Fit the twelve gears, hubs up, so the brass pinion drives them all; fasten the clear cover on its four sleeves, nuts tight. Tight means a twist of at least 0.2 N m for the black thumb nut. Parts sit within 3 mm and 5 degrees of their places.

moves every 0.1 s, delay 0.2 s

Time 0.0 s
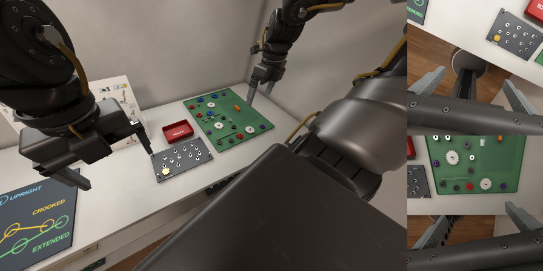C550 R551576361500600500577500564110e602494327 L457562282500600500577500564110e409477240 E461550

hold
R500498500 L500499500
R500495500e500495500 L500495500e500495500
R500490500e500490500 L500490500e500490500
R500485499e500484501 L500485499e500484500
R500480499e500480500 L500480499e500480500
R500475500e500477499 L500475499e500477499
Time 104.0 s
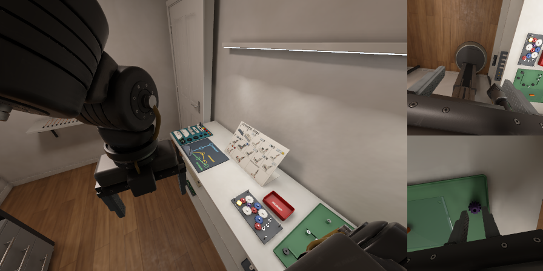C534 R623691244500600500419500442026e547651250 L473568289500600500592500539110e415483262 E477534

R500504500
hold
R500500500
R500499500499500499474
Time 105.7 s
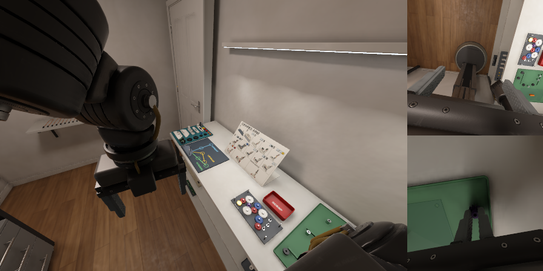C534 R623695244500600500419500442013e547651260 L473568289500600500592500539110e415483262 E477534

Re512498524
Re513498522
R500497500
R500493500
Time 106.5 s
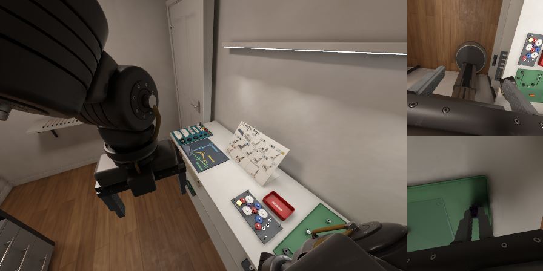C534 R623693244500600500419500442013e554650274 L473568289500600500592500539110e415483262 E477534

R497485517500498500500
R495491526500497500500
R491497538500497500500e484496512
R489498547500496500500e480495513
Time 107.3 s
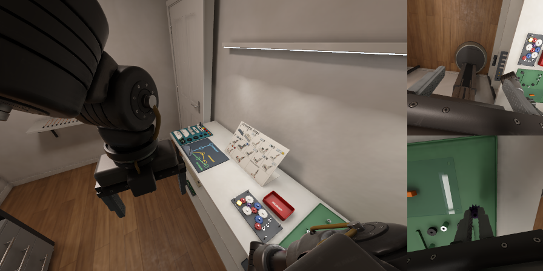C534 R618683265500600499423500436013e547648282 L473568289500600500592500539110e415483262 E477534

R474500554501495500500e477495502
R470500553501494501500e478494501
R466501551501494501500e478493504
R463501549501494501500e478489514
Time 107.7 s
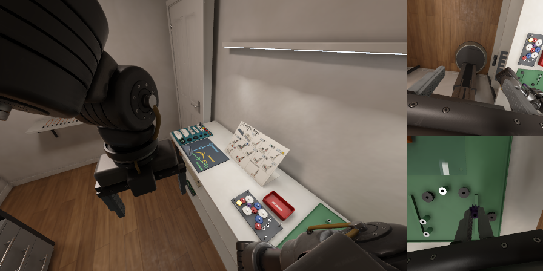C534 R609683288501600499428500431013e537646283 L473568289500600500592500539110e415483262 E477534

R467501539500495500500e481488519
R480500522
hold
hold
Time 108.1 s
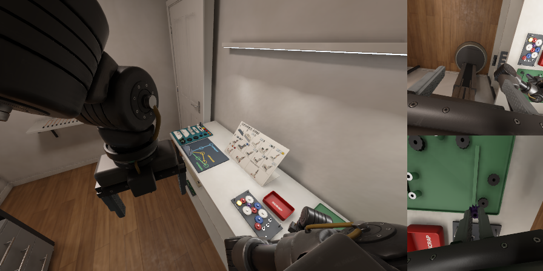C534 R595683307501600500434500425013e529642287 L473568289500600500592500539110e415483262 E477534

hold
hold
hold
R502500503501500500500
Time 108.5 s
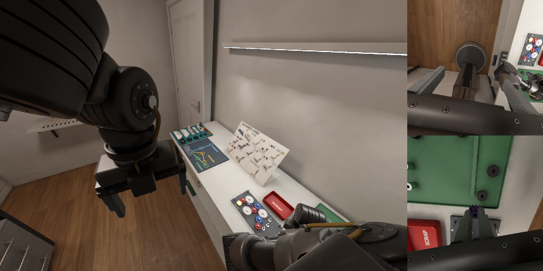C534 R593683309500600500434500425013e528642288 L473568289500600500592500539110e415483263 E477534

R505500507
R510500513502500499500
R514500518502500498500
R516500521503500498500
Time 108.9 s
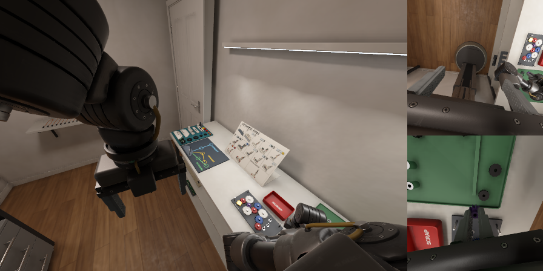C534 R595683310500600501434501425013e529642289 L473568289500600500592500539110e415483262 E477534

R516500521503500498500e517502508
R512499516
R507499511502500499500
hold
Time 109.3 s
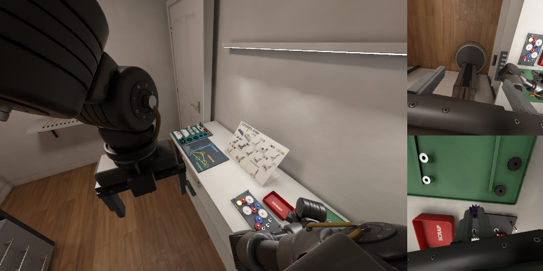C534 R600683318503600504434505425013e535643291 L473568289500600500592500539110e415483262 E477534

R501500501
hold
hold
hold
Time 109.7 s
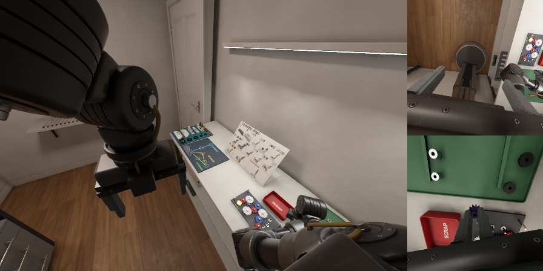C534 R602683320504600505434506425013e538643292 L473568289500600500592500539110e415483262 E477534

Re501502494
Re503507483
Re505510474
Re507511471
Re509509471
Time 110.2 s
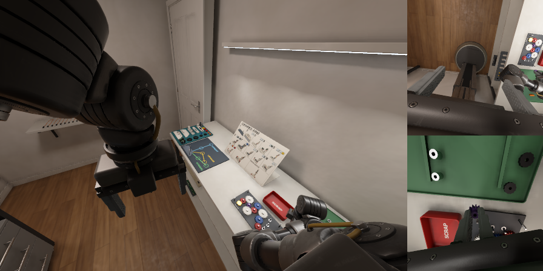C534 R602683320504600505434506425013e538644289 L473568289500600500592500539110e415483262 E477534

Re510509472
Re511507474
Re508505482
hold
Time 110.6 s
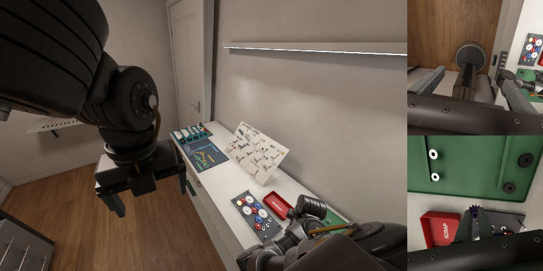C534 R602683321504600505434506425013e541648277 L473568289500600500592500539110e415483263 E477534

hold
hold
Re504501495
Re510503485
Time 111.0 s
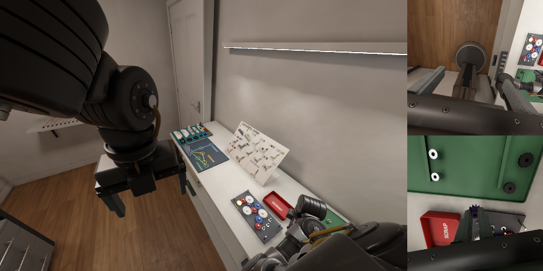C534 R602683321504600506434507425013e543649273 L473568289500600500592500539110e415483262 E477534

Re515504478
Re518504476
Re520503477
Re521503479
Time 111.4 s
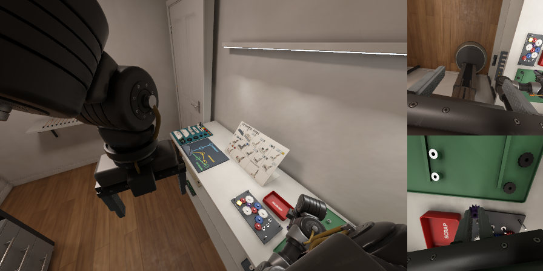C534 R602683320504600505434506425013e547650267 L473568289500600500592500539110e415483262 E477534

Re523502481
Re524500482
R499500500e520499487
R497500500499500501500
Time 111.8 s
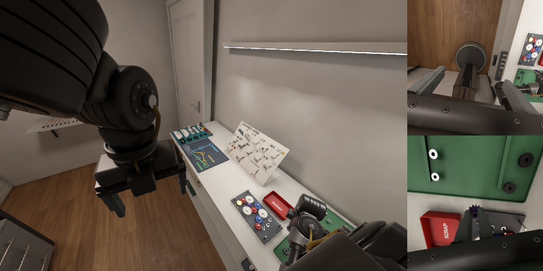C534 R602683321504600505434507425013e555651258 L473568289500600500592500539110e415483262 E477534

R492500501499499501500
R484500503498499501500
R475500504497498502500
R467500506497497502500
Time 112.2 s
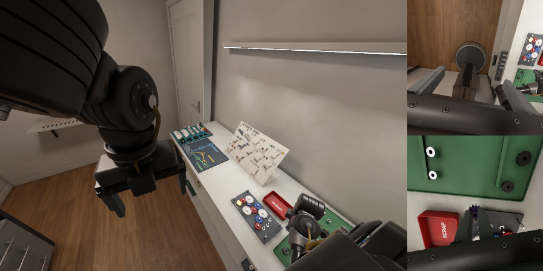C534 R600683321503600504435505424013e560651255 L473568289500600500592500539110e415483262 E477534

R463500507498497502500
R461501507499497501500
R465503506499497501500
R471507506
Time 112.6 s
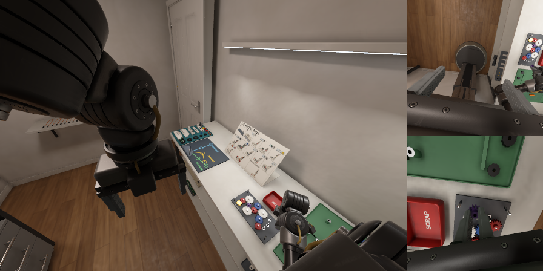C534 R589683323501600501437501422013e559651254 L473568289500600500592500539110e415483262 E477534

R479510505500499501500
R487510503
R494507501
hold
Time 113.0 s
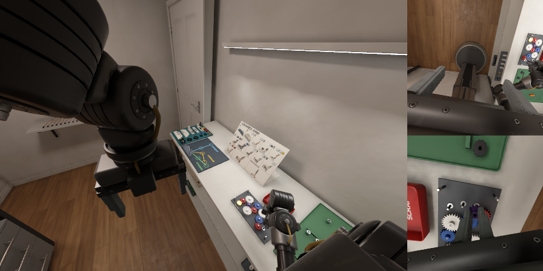C534 R577686325500600500439500421013e558651253 L473568289500600500592500539110e415483262 E477534

hold
hold
R501501499500499500500
R501503499
R500504499
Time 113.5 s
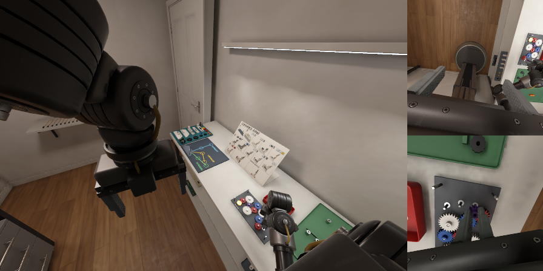C534 R575688326500600500440500420013e557651252 L473568289500600500592500539110e415483262 E477534

R500503499
R500505500
R500508500
R500510500
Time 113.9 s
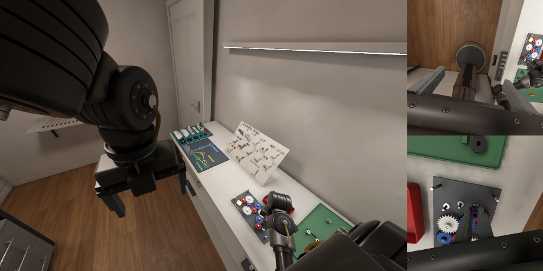C534 R575689325500600500440500420013e556651252 L473568289500600500592500539110e415483262 E477534

R500509500
R500507500
R500504500
hold
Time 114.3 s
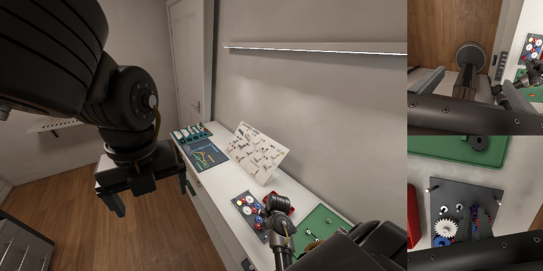C534 R575693325500600500440500420013e556651251 L473568289500600500592500539110e415483262 E477534

hold
R500500500500500500510
R500500500500500500507
hold
hold
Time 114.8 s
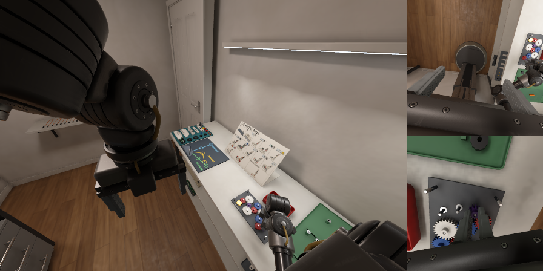C534 R575693325500600500440500420013e556651251 L473568289500600500592500539110e415483262 E477534

hold
R500496499
R501492499
R503486499
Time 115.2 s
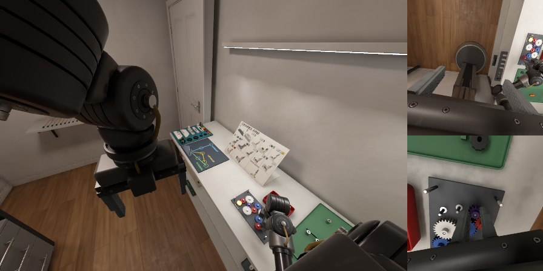C534 R575693325500600500440500420020e556651251 L473568289500600500592500539110e415483262 E477534

R506483499500499500500
R514485498500497500500
R523490497500496500506
R535495495500494500500
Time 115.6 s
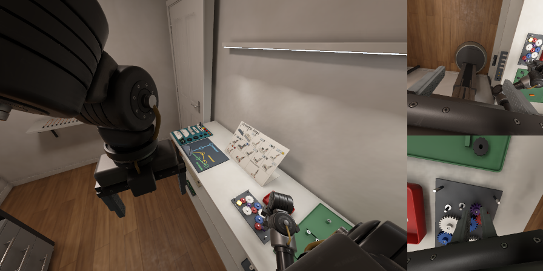C534 R577689325500600500441500420020e557651252 L473568289500600500592500539110e415483262 E477534

R544499494500493500500
R552500492500491500500
R557500491500490499500
R560500491500490499500
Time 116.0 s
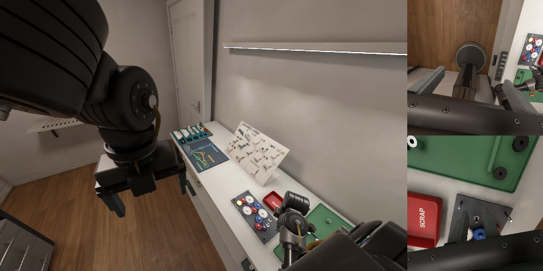C534 R590686323500600500447500415026e558651255 L473568289500600500592500539110e415483262 E477534

R560500491500490499500e519498521
R560500491500490499500e523496523
R560500491499490499500
R561500491499490499500
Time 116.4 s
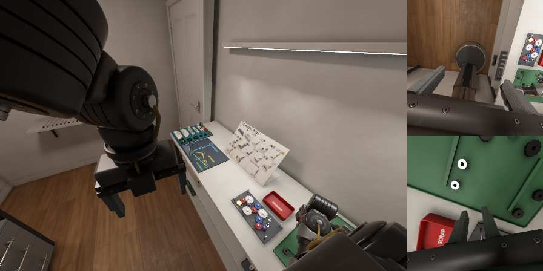C534 R616686319500600501461501408026e564651263 L473568289500600500592500539110e415483262 E477534

R560499491500490499500
R561499491500490499500
R560499491500490499500
R560499491500490499500
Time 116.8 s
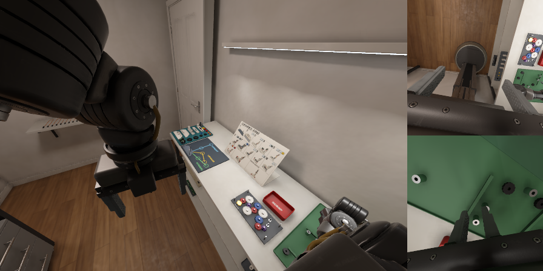C534 R640686316500600500474500403026e576648271 L473568289500600500592500539110e415483262 E477534

R560499491500490499500
R560499491500490499500
R559499491500490500500
R554499491500491499500
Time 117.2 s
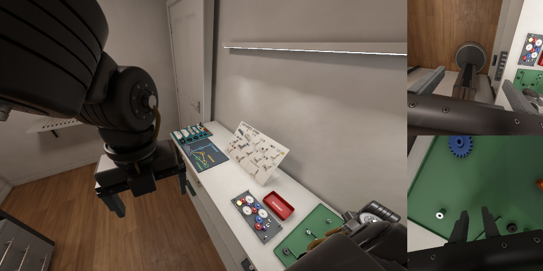C534 R662686313500600500487500401026e593642277 L473568289500600500592500539110e415483262 E477534

R547500493500492499500
R537504494500494499500
R527507496500495499500
R516509497
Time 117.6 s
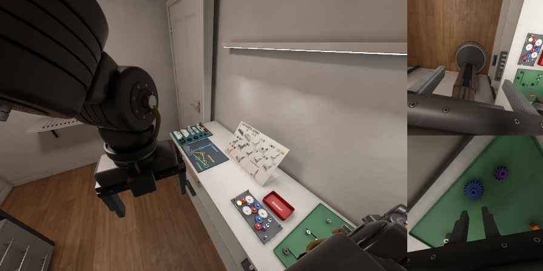C534 R685687309499600501501501400026e611631280 L473568289500600500592500539110e415483262 E477534

R508507498
R503504499
hold
R500500500
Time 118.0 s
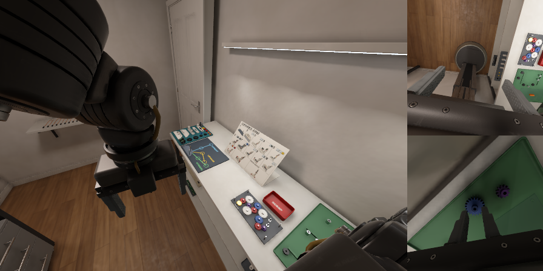C534 R691690308500600501504501400026e619624280 L473568289500600500592500539110e415483262 E477534

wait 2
R500502500
R499505500
R499509500
R499511500
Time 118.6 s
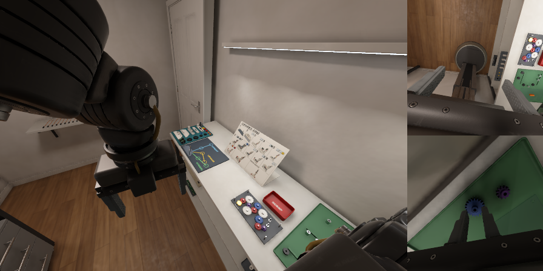C534 R691690308500600501504501400026e620624280 L473568289500600500592500539110e415483262 E477534

R500510500
R500507500
hold
R500501500
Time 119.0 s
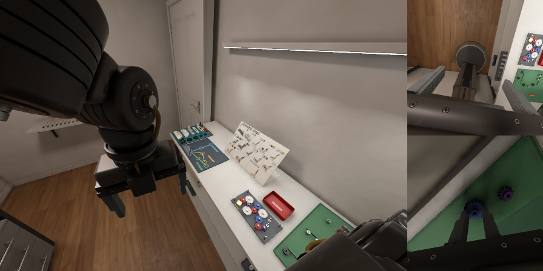C534 R691695308500600501504501400026e620623280 L473568289500600500592500539110e415483262 E477534

hold
R500500500499500500474
hold
hold
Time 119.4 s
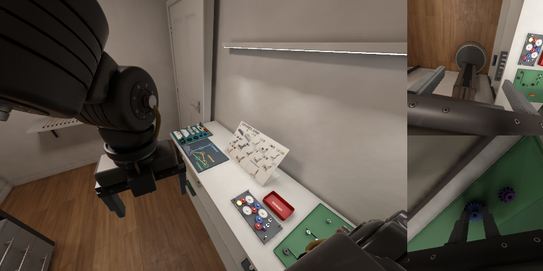C534 R691695308500600501504501400026e621623280 L473568289500600500592500539110e415483262 E477534

hold
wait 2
R499498500
R499494500
R500488500
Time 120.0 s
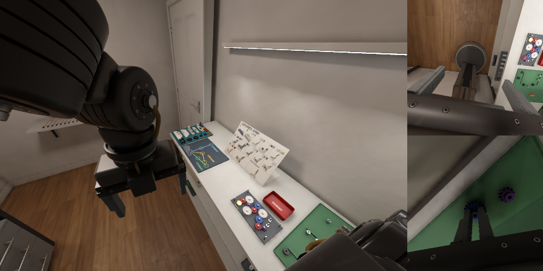C534 R691696308500600500504500400013e621622281 L473568289500600500592500539110e415483262 E477534

R500480500
R498476500
R494477501
R485483503500499500500
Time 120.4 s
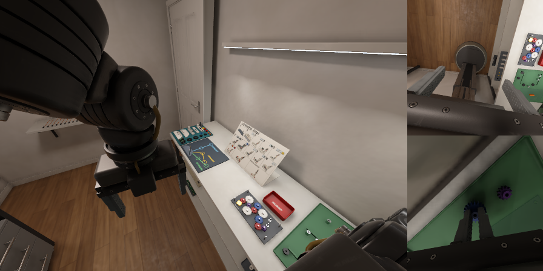C534 R691692308500600500504500400013e620624280 L473568289500600500592500539110e415483262 E477534

R476489505
R465495506500498500500
R455499508
R447501510500498501500
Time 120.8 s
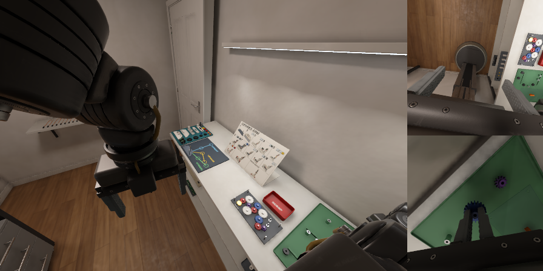C534 R686684309501600500505500400013e613629280 L473568289500600500592500539110e415483262 E477534

R443500511500498501500
R440500512500497501500
R440501512e453520497
R440501512500498501500
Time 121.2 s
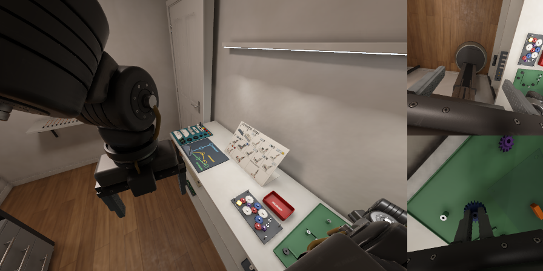C534 R666683313501600500507500400013e597640278 L473568289500600500592500539110e415483262 E477534

R441501512500498501500
R440501512500497501500
R440501511
R440501511500498501500
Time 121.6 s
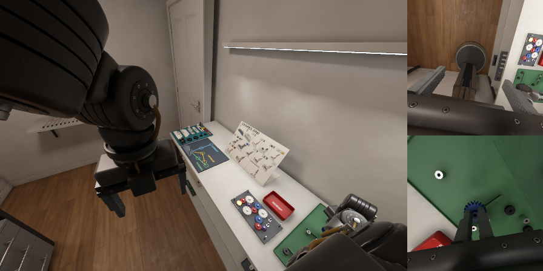C534 R642683318501600500511500401013e579647276 L473568289500600500592500539110e415483262 E477534

R440500511500498501500
R441500512500497500500
R440501512
R443501511500498501500e472501488
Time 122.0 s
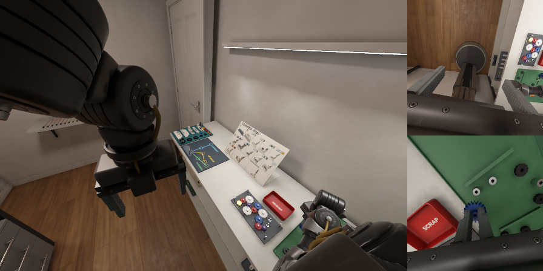C534 R618683323500600500514500401013e564650271 L473568289500600500592500539110e415483262 E477534

R447501510500498501500e475500491
R453504509500498501500
R462509507
R474511505501499501500
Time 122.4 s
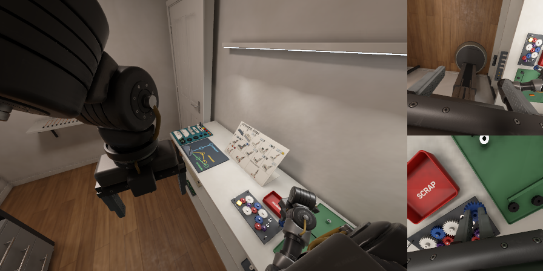C534 R595683327501600500517500401013e554651265 L473568289500600500592500539110e415483262 E477534

R485511503
R492508502500499500500
hold
R500500500500500500500
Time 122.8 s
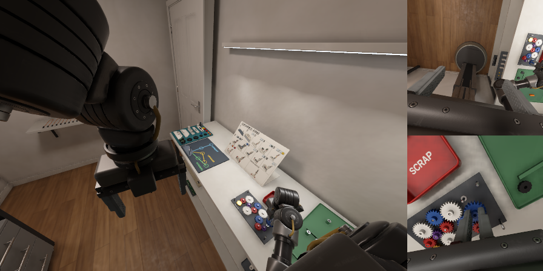C534 R584686329500600500518500402013e550651262 L473568289500600500592500539110e415483262 E477534

hold
hold
R500501500
R500502500
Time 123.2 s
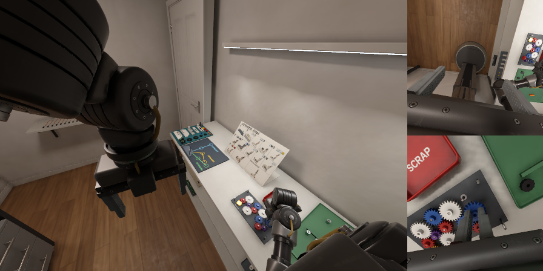C534 R582688329500600500519500402013e550651261 L473568289500600500592500539110e415483262 E477534

R500503499
R500504499
R500506499
R500508500
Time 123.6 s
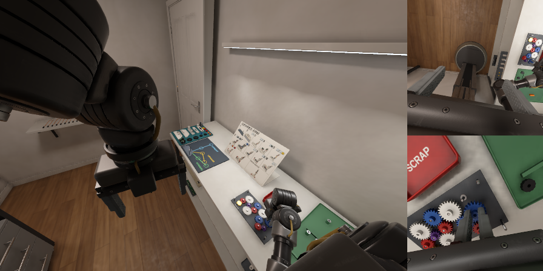C534 R582689329500600500519500402013e551651261 L473568289500600500592500539110e415483262 E477534

R500509500
R500509500
R500507500
R500505500
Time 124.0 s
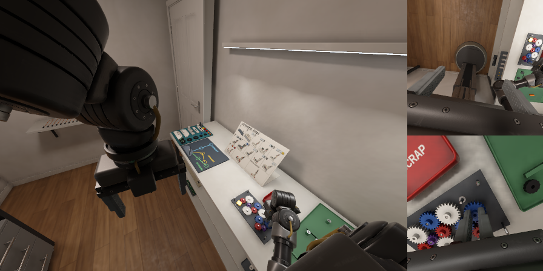C534 R582692329500600500519500402013e551651260 L473568289500600500592500539110e415483262 E477534

hold
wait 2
R500500500500500500510
R500500500500500500507
hold
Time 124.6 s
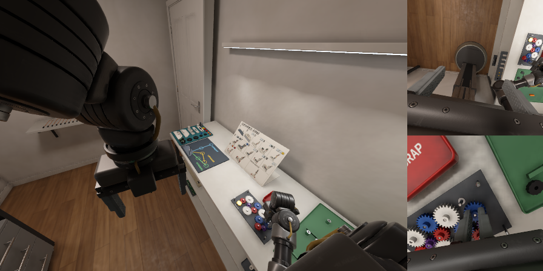C534 R582694329500600500519500402013e551651259 L473568289500600500592500539110e415483262 E477534

hold
R500497500
R500494500
R502489499
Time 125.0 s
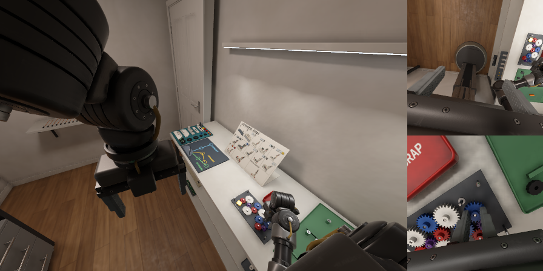C534 R582694329500600500519500402020e551651259 L473568289500600500592500539110e415483262 E477534

R506484498
R513483497
R523487496
R534493493500500500506
